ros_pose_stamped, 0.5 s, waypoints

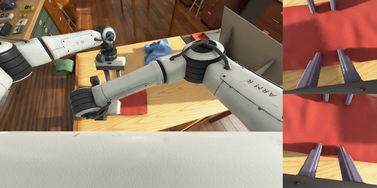R 325 140 16, 28 0 -96, 0 -100 0, 40. L 455 141 17, -37 0 -93, 0 100 0, 40. Base. Head 0 60. Camera 136 0 507, 50 0 -86, 0 -100 0
right_pose: {position: {x: 0.3251, y: 0.1401, z: 0.0162}, orientation: {x: 0.990, y: -0.001, z: 0.141, w: 0.000}}
right_gripper: {position: 0.0401}
left_pose: {position: {x: 0.4551, y: 0.1407, z: 0.0173}, orientation: {x: 0.000, y: -0.982, z: 0.000, w: 0.190}}
left_gripper: {position: 0.0399}
base: {forward: 0.0000, left: 0.0000, turn_left: 0.000}
head: {pan: 0.001, tilt: 1.046}

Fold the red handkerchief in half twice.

right_pose: {position: {x: 0.3244, y: 0.1393, z: 0.0133}, orientation: {x: 0.990, y: 0.000, z: 0.138, w: 0.001}}
right_gripper: {position: 0.0314}
left_pose: {position: {x: 0.4551, y: 0.1407, z: 0.0133}, orientation: {x: 0.000, y: -0.982, z: 0.001, w: 0.191}}
left_gripper: {position: 0.0312}
base: {forward: 0.0007, left: -0.0001, turn_left: 0.000}
head: {pan: 0.001, tilt: 1.042}
